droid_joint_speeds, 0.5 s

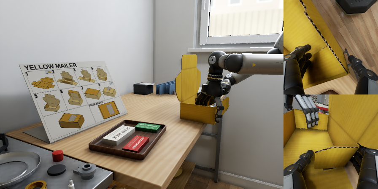R joints 13 23 -26 60 -40 22 77, 567 -89 868, 52 81 -26, 85 -46 27, 90, tips 0 -54 145, 23 52 147, 0 53 147, -23 52 147. L joints 11 -3 -7 86 -30 -92 -14, 529 121 879, 9 -2 -100, -61 79 -7, 95, tips 0 55 146, 23 -58 147, 0 -57 147, -23 -60 146. Torso joints 917. Base. Camera 549 1009 1138, 30 -93 -20, -95 -31 -1

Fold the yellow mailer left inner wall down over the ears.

[0.00, 0.00, 0.00, 0.00, 0.00, 0.00, 0.00, 0.23, 0.000, 0.000, 0.000, 0.000, 0.002, 0.002, 0.000, 0.000, 0.000, 0.000, 0.000, 0.000, 0.16, 0.16, 0.08, -0.18, -0.54, 0.28, -0.73, 0.22, 0.000, 0.006, -0.001, 0.000, 0.000, 0.000, 0.000, 0.000, 0.000, 0.000, 0.005, 0.001, 0.000, 0.000, 0.000, 0.000]
